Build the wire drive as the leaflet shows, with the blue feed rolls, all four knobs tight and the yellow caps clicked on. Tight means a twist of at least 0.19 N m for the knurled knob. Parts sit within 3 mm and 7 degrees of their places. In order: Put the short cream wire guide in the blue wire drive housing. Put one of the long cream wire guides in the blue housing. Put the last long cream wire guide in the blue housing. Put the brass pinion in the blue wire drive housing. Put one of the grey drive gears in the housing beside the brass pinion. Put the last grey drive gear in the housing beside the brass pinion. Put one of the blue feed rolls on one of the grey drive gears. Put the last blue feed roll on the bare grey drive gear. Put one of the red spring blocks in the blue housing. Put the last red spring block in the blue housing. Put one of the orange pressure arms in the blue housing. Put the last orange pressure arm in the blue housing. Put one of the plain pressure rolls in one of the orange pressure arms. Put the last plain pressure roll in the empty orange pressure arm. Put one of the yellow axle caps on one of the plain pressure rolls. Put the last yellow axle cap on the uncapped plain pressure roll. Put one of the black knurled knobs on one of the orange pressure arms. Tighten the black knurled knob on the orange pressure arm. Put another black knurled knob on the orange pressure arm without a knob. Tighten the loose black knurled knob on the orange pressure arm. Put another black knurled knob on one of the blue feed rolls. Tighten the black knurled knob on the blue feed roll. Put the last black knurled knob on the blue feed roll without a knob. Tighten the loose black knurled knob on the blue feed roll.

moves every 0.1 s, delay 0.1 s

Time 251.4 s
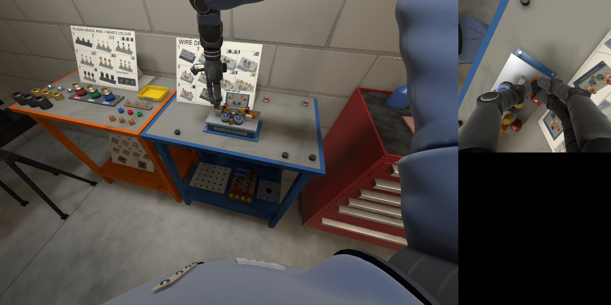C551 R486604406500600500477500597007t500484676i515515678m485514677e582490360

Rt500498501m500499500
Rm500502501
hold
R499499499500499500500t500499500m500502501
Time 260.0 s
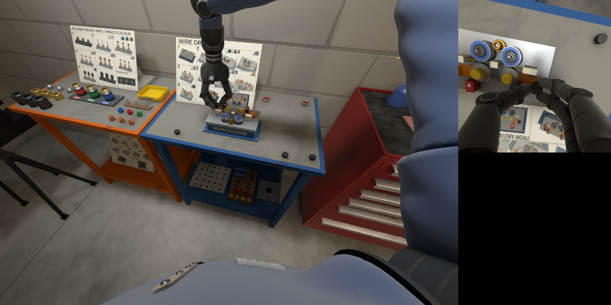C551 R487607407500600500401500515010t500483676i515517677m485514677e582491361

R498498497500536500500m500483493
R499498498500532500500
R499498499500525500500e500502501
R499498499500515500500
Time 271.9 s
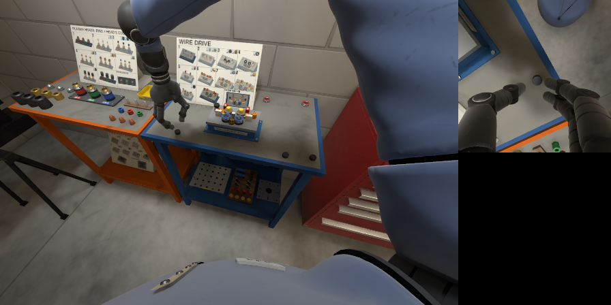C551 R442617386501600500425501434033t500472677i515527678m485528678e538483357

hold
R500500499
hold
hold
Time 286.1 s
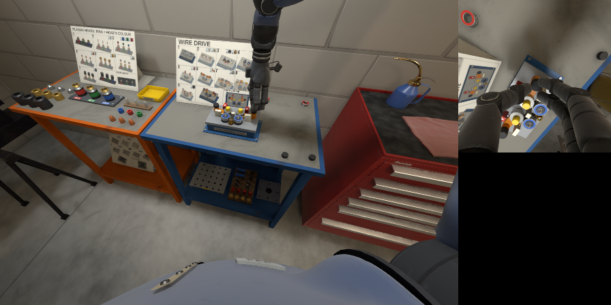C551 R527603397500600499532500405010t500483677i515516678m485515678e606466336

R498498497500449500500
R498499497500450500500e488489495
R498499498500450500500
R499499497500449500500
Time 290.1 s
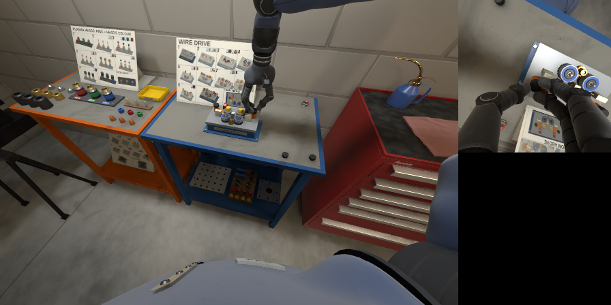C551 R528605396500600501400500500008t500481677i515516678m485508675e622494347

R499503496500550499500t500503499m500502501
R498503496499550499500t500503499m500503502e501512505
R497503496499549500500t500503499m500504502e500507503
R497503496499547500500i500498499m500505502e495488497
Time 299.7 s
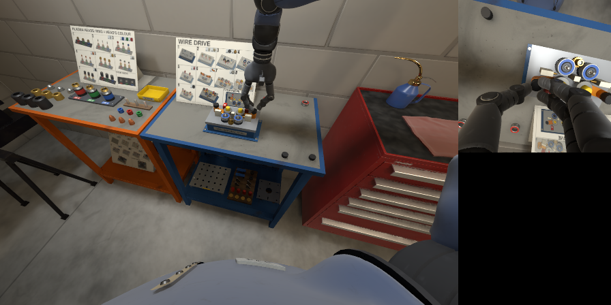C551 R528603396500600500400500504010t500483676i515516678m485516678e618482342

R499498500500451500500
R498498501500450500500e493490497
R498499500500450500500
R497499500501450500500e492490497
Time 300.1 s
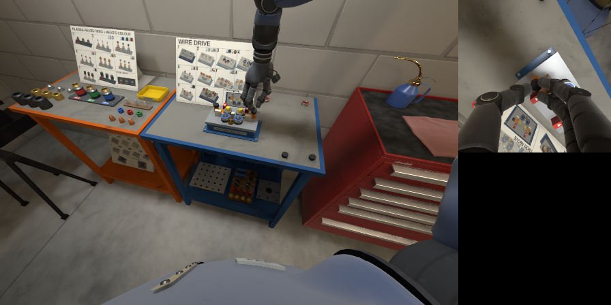C551 R528603396500600500423500437010t500483676i515516678m485516678e615478341

R498499500501449500500
R498498499500449500500e491489497
R497498499500449500500
R497498499500449500500e490489497
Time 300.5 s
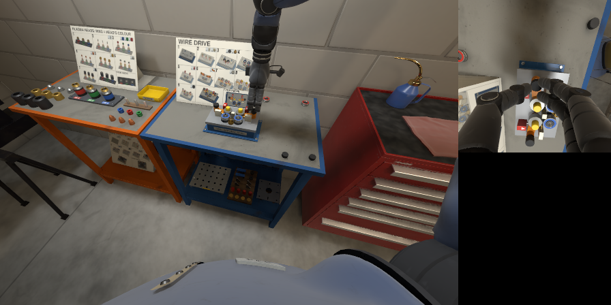C551 R528603397500600500477500403010t500483676i515516678m485516678e611473339

R497499498500450500500
R498498498501450500500e491489495
R498498498501449500500
R499498497500449500500e490488495
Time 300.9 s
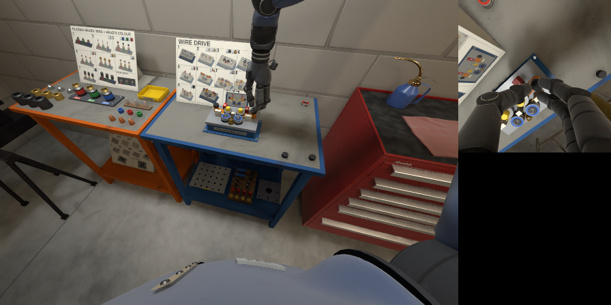C551 R527603396500600500557500418010t500483676i515516678m485516678e607467337

R499498497500449500500
R498498498500450500500e490489495
R499499498500450500500
R499498498500449500500e489489494
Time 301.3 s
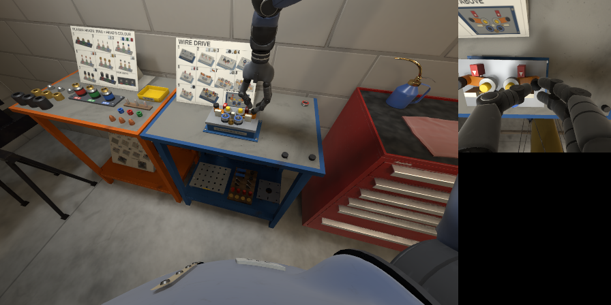C551 R527603396500600500598500478010t500483676i515516678m485516678e602462335

R500499497500449500500
R500498497500449500500e488488494
R500498498500450501500
R500499498500450500500
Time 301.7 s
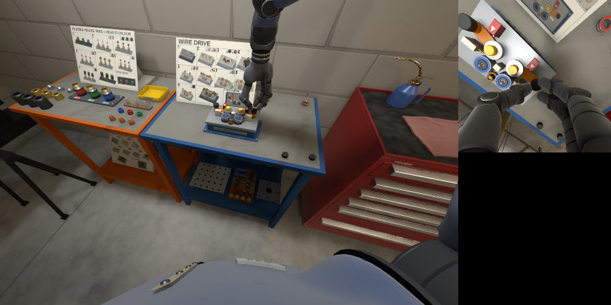C551 R527603395500600500586500550010t500483676i515516678m485516678e597456331

R501501498500455500500e500502502
R500502498500463500500e517517510
R500506498500482500500e525528517
R500508499500504500500e524532519
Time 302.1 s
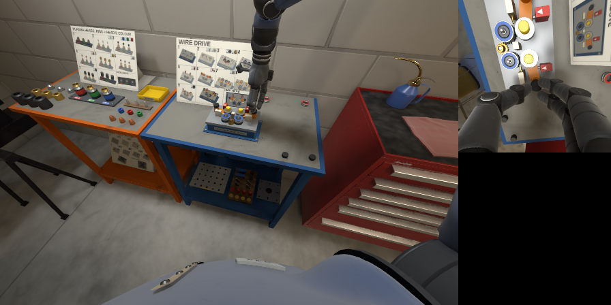C551 R527603395500600500538500592010t500483676i515516678m485516678e598456332

R498506500500523500500e530541522
R497502500500536500500e533548523
R499502500500545500500
R499501500500549499500
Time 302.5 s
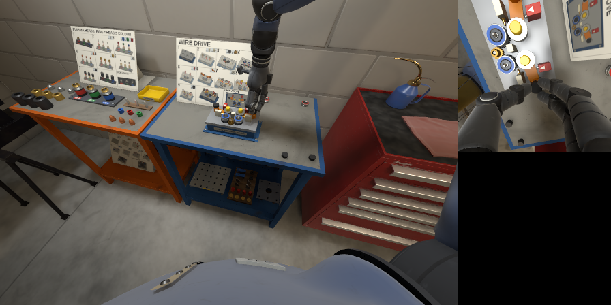C551 R527606395500600500553500585010t500483676i515515677m485516678e610472339

R498500500500550499500t500501500i500500501
R497501500500551500500
R498501501500551500500i500500501m500498500
R500501500500551500500t500502500e504513506
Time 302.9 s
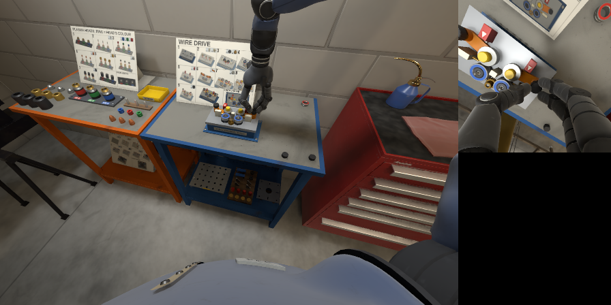C551 R527606396500600500598500521012t500482677i515516678m485517679e615479342

R499500500500551500500m500497499
R499501500500551500500
R499501500499551500500m500497499e504514506
R500501500500549500500e500506503
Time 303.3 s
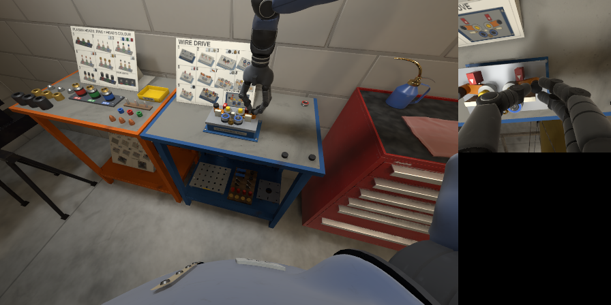C551 R527606396499600500587501451012t500482677i515516679m485517679e617485344

R500501500500547499500t500503500i500499499m500496499e499503502
R500501500500546499500
R500501500500548500500e504511504
R501501500500550500500t500503499i500498499
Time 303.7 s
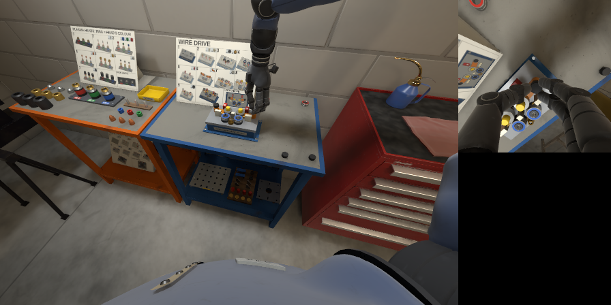C551 R527606397500600500543500410012t500482677i515516679m485517678e618486345

R500501499500550500500m500495499
R500501499500550500500m500495498e505512504
R500501498500551500500m500494498
R499501498500551499500t500503499
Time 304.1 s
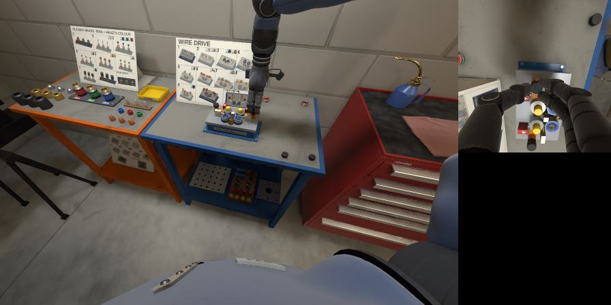C551 R528606397499600500465500406011t500483677i515517678m485517679e620491346

R500501498500551499500i500497499e503511504
R499501498500551500500t500503498m500494498
R500500498500551500500e504509502
R499501498500549500500i500497500e497491497
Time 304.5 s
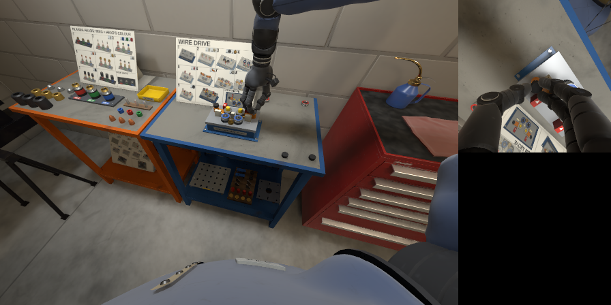C551 R528606396500600501411500454011t500482677i515516678m485517678e622495347

R499501498500545500500m500493498e491476493
R499500498500536500500t500504499
R500500498500526500500e499498499
R501501499500515500500t500505499
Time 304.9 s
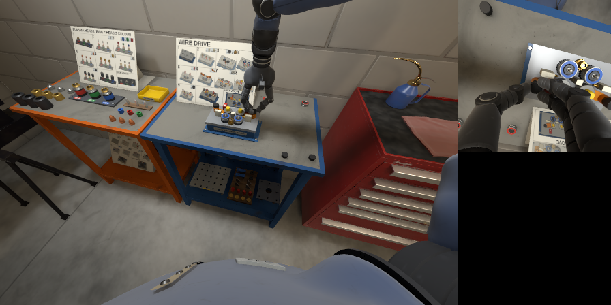C551 R528606396500600501401500514011t500481677i515514678m485517679e620489346

R500501500t500506499m500491497
hold
Rt500506498i500501500
Rt500503498i500503500m500492497
Rt500499498i500508500m500497497
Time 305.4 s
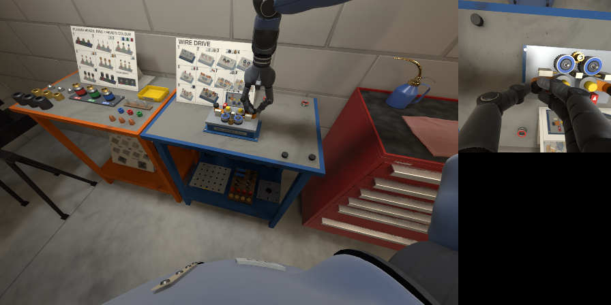C551 R528606395500600500404500526011t500482677i515514678m485518679e620489345

Rt500497498i500509500m500498496
Rt500497499i500509501m500499497
Rt500497500m500501499
R499500498i500501500m500502500
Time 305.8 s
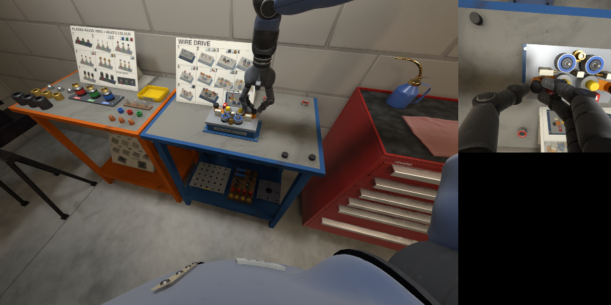C551 R528606396500600500404500527018t500479675i515523678m485516675e620489345

R499502498t500500501i500498500m500501501
Rt500502501i500495500m500500502
Rt500503501i500495500
Rt500504501i500495500
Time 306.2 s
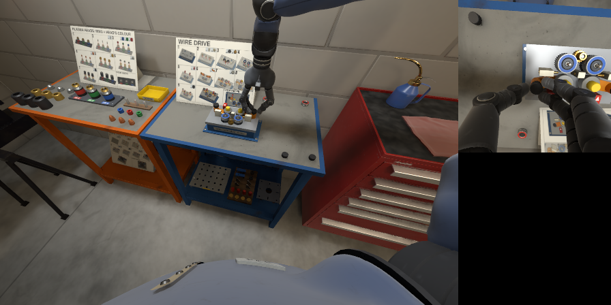C551 R528607395500600501404500527018t500479676i515521678m485518677e620490345

Rt500499500i500499500m500497501
R499499498500507500500t500499500m500496501
R499500498500517500500m500495500
R499500498500527500500t500504499i500497499m500498499
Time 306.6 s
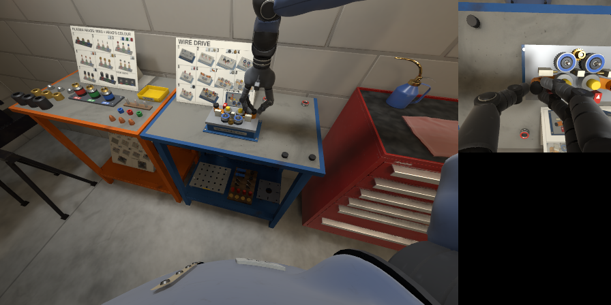C551 R528607395500600500406500534017t500479677i515520678m485517679e620490346

R499499498500534500500t500514495i500490497m500491496e502507503
R499498498500537500500t500522490i500483493m500483492e499499500
R498498498500537500500t500524488i500481492m500479491e495491498
R498498498500538500500
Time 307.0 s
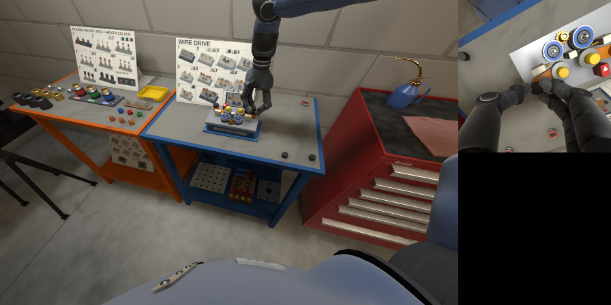C551 R528608395500600500433500574011t500483676i515517677m485516678e621491346

R499498499500538500500e501504501
R499498499500533500500
R499498499500527500500
R499498499500517500500
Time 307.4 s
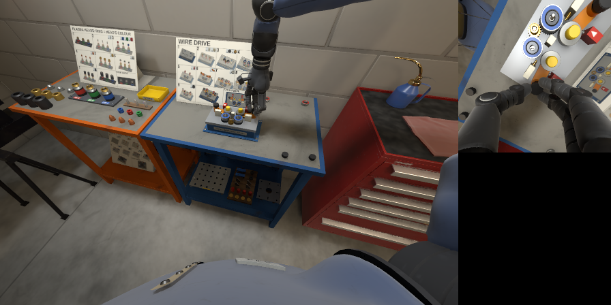C551 R528607395500600500472500596010t500483676i515517677m485516678e620491346

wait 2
Rt500520491i500485494m500483493
Rt500508497i500494498m500493498
Rt500499500i500501500m500501500
Rt500498500i500502500m500502500
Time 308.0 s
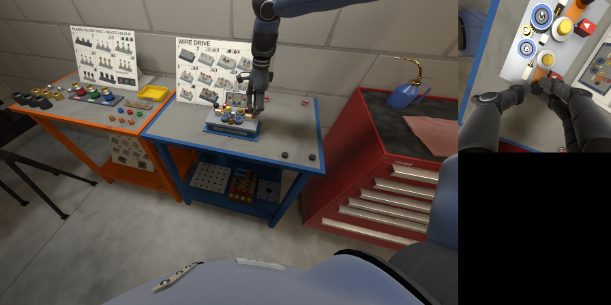C551 R528607395500600500485500599011t500483676i515517677m485517678e621492346

Rt500498500i500503500m500502500
Rt500498500i500503500m500502500
hold
Rt500499499
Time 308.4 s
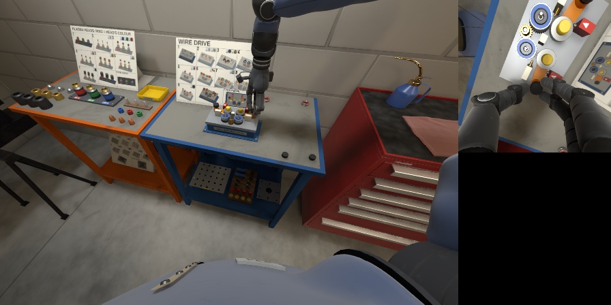C551 R528607395500600500486500599018t500479676i515520678m485519679e621492346

Rt500500499i500501499
R499497500500489500500
R499494501500474500500e497493498
R499494501500464500500e495489497
R498496500500459500500i500499500e496491498
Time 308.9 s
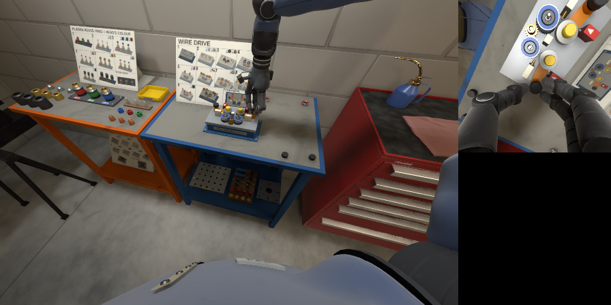C551 R528607395500600500469500595019t500479675i515521677m485520679e620490346

R499499499500456500500e498494498
R499500500501456500500
R500501500501459500500
R501503499500463500500t500498501i500501501m500496499e497496499
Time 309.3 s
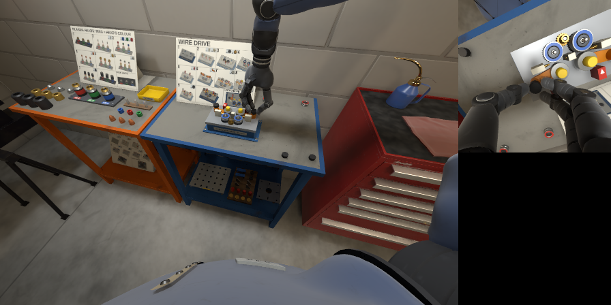C551 R528606396500600500420500559019t500478675i515521677m485520679e619487345

R500503499500476500500t500497501i500498501m500494499
R499500499500490500500
Ri500496501m500495500
Ri500496500m500501500
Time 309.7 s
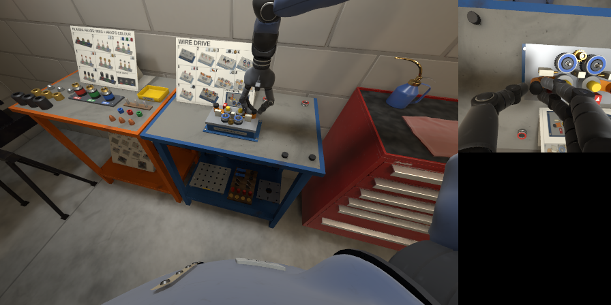C551 R528608396500600500404500526019t500476676i515520678m485516678e618485344

Rt500501500i500499500m500499500
Rt500509497i500494497m500494497
Rt500517494i500488495m500486495
Rt500524490i500481492m500481492
Rt500520491m500482492
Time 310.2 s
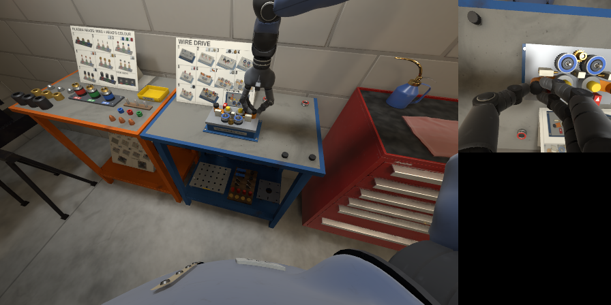C551 R528608396500600500404500527012t500481675i515518678m485514677e618485344

Rt500521490i500481492m500481492
R499498498500508499500t500520491
R499498498500517499500
R499498497500526500500
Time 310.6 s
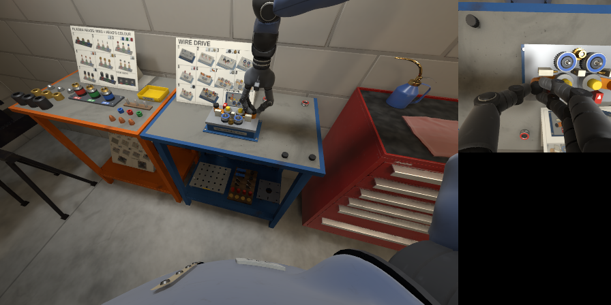C551 R528608396500600500405500531010t500482675i515517677m485513677e618485344

R499498497500534500500e505508502
R499498497500538500500
R499498497500539499500i500484493m500478490
R499498498500539500500e504509503
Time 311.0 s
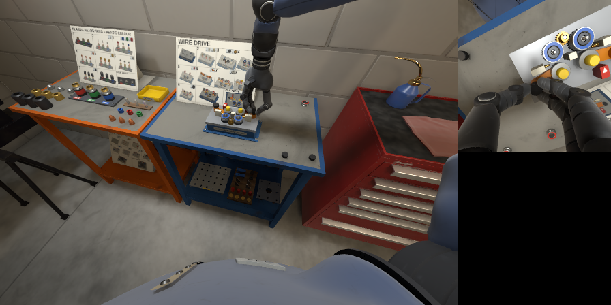C551 R528608395500600500427500568011t500482675i515514677m485516678e619488345

R500499499500539500500i500488495m500473488
R502498499500535500500t500521490i500492496
R502498499500528500500e503507502
R503498499500518500500m500471487
